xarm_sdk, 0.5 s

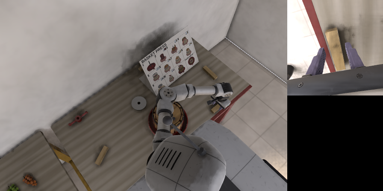R 353 -559 781, 0 0 -100, 100 -2 0, 44. Base. Camera 143 94 2147, 38 -23 -90, -63 -77 -8
arm.set_servo_cartesian([352.9, -559.1, 780.5, -179.8, 0.1, 88.8])
arm.set_gripper_position(338)
base.move(0.0, 0.0, 0.0)

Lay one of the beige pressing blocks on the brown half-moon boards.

arm.set_servo_cartesian([353.0, -559.2, 749.9, -180.3, 0.0, 88.3])
base.move(-0.1, 0.0, 0.0)
